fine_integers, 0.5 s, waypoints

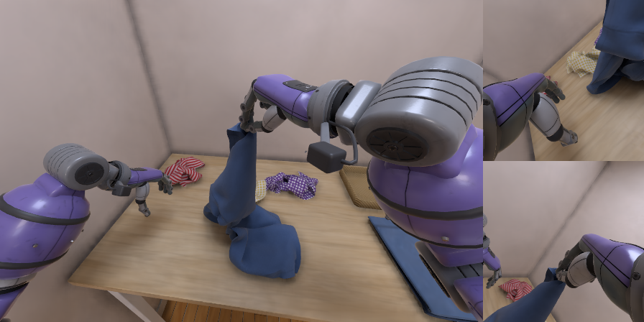R 473 25 1208, 49 44 -75, 56 51 66, 0, tips 18 45 122, 23 50 124, 6 53 125, -10 43 56. L 480 280 962, 0 0 -100, -97 24 0, 70, tips 15 -4 124, 21 -89 126, 4 -90 125, -13 -90 121. Base. Head 6 35. Camera 170 9 1341, 81 8 -58, 10 -99 0
47285,2478,120812,10941,24708,9300,0,1773,4502,12234,2253,5050,12433,560,5308,12477,-1034,4331,5585,47985,28047,96199,19392,-24688,41,7001,1468,-440,12417,2070,-8915,12563,425,-8967,12514,-1278,-9005,12132,0,0,0,1003,6191

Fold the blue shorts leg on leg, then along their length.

46829,-2313,116892,11143,25209,8450,0,1748,5957,11576,2090,4295,12103,527,4328,11957,-1037,4333,5578,48025,28005,96217,19388,-24676,55,7025,1466,-432,12416,2075,-8902,12587,423,-9035,12488,-1274,-9011,12130,2,58,0,1002,6194
